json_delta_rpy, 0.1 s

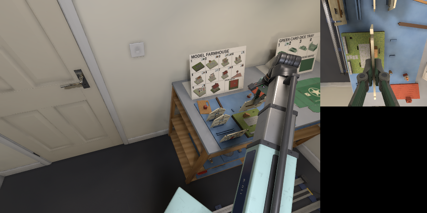R 708 102 1039, 0 0 -100, 60 80 0, 3. Base. Camera 17 215 1590, 51 38 -77, 59 -81 0

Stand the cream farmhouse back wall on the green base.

{"arm": {"position": {"x": 13.8, "y": -4.7, "z": -1.9}, "grip": 0.00}}
